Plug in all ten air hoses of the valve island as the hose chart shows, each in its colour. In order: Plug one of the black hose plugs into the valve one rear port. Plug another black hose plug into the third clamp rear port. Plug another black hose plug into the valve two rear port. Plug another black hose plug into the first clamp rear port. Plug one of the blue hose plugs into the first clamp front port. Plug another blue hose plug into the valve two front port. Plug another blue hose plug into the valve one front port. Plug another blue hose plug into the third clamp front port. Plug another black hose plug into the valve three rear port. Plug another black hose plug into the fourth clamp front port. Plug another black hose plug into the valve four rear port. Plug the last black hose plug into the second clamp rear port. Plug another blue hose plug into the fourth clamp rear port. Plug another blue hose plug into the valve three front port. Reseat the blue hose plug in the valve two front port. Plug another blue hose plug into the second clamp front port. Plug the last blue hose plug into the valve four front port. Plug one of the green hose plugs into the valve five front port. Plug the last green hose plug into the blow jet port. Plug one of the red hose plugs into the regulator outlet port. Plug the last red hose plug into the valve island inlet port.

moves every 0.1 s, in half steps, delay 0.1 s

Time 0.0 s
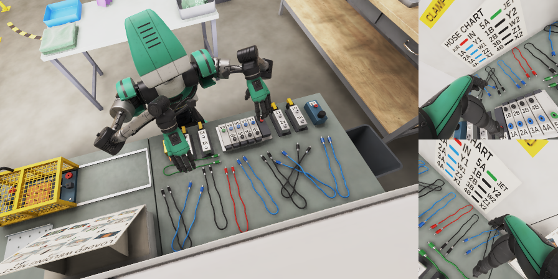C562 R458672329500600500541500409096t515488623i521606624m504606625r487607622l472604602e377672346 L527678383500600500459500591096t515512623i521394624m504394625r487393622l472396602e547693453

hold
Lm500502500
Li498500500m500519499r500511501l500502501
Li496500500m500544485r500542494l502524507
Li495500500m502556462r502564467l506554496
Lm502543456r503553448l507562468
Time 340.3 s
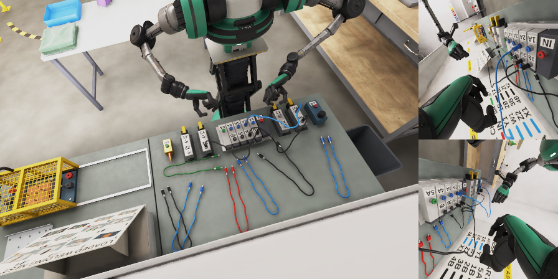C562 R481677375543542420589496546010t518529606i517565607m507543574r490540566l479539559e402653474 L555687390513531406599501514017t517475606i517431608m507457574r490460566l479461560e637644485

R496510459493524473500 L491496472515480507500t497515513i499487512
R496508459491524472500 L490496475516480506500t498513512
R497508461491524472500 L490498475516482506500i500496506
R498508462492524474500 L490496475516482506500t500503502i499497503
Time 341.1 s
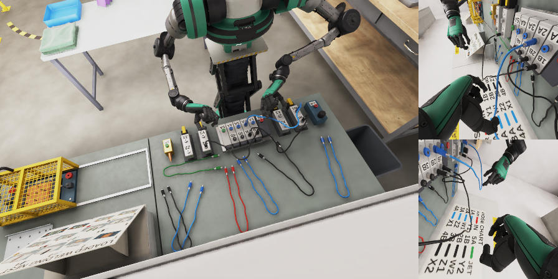C562 R479681358525521405592466517010t518529606i517565607m507543574r490540566l479539559e423673478 L552687380533551420592503540044t515494620i515412621m507457574r490460566l479461560e630653468

R499504464523520506500 L490496475517484507500
R498502465526518509500e387416418 L490496475517486507500
R502496472522514507500 L492498479515490507500
R502496479518510505500 L493496483511494505500
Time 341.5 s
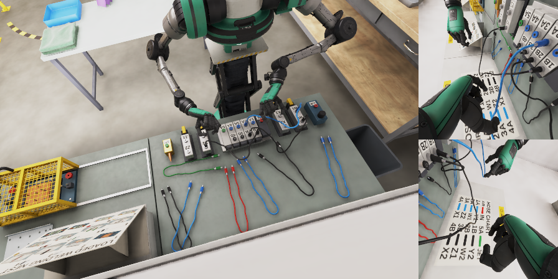C562 R479682351512536407595468499010t518529606i517565607m507543574r490540566l479539559e404659463 L550687375538561431587503550044t515494620i515412621m507457574r490460566l479461560e626655461

R506498484515506504500e421350372 L498498487509496506500
R504500485513506505500 L496498488509496506500
R502500482515510507500 L498498487511494505500
R499500474520514508500 L495496482515494507500
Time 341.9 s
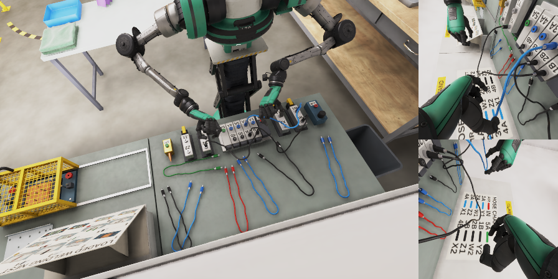C562 R479683348506545411595471491010t518529606i517565607m507543574r490540566l479539559e393634441 L549687373538567436585502553044t515494620i515412621m507457574r490460566l479461560e624655457

R496502469524516510500 L494496477516492509500
R497502468526518509500 L492496474517492510500
R501504470528518509500 L492496474520492511500
R504504471531518510500 L493496473520490511500
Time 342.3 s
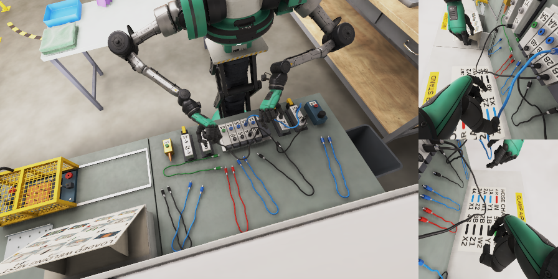C562 R478684342492559419595479476010t518529606i517565607m507543574r490540566l479539559e395631432 L548687368537576446582501558044t515494620i515412621m507457574r490460566l479461560e621654451

R505504472531516510500 L493498473520490511500
R505504475531512510500 L493498473520490511500
R502504479530508508500 L493498473520492511500
R500502483529494507500 L495496475520490511500
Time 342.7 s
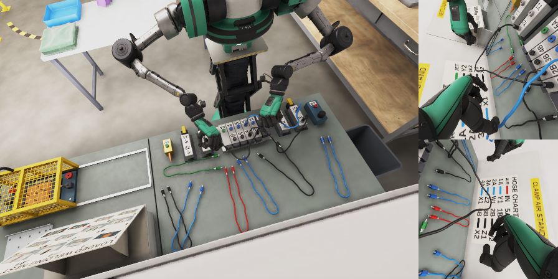C562 R478685337480573435593493463010t518529606i517565607m507543574r490540566l479539559e400635425 L546687364534585460577499563044t515494620i515412621m507457574r490460566l479461560e617654445

R500504486525480505500 L495498475521490512500
R497504485523472501500 L495498475521490512500
R497504485523472501500 L496498476520492511500
R496502483524472500500 L498498477519494514500
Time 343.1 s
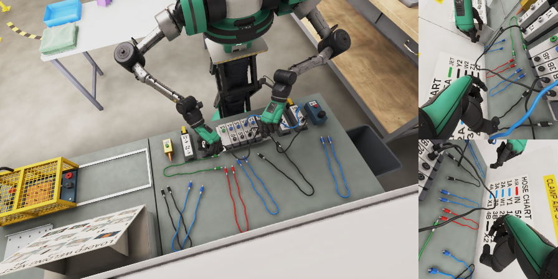C562 R478687334485583446597502475010t518529606i517565607m507543574r490540566l479539559e402634421 L545688359529592475573495568044t515494620i515412621m507457574r490460566l479461560e613653439

R499504484524472500500 L501498477519498516500
R499504484524470500500 L501502477517502517500
R500504486523470501500 L500504478515504519500
R499504488523470501500 L498506480515504519500
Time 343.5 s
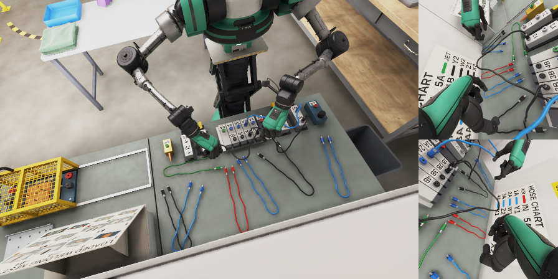C562 R478688331494591459600505495010t518529606i517565607m507543574r490540566l479539559e407637414 L544688355519597488573495568044t515494620i515412621m507457574r490460566l479461560e610652437

R498506490523472501500 L501504480516502520500
R498506490523472501500 L501506480516502520500
R499506488523472501500 L502508479515502519500
R500506490524472503500 L501510480515504519500
